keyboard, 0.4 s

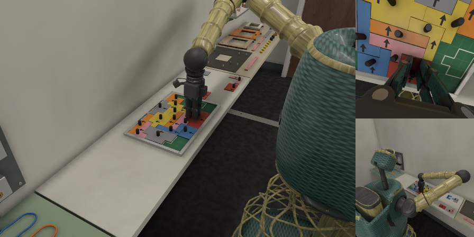R 67 624 943, 0 100 0, 48 0 88, 21. Camera 657, 0 57 82, 100 -1 0

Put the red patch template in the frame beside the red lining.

> d6 r30 w8 z9
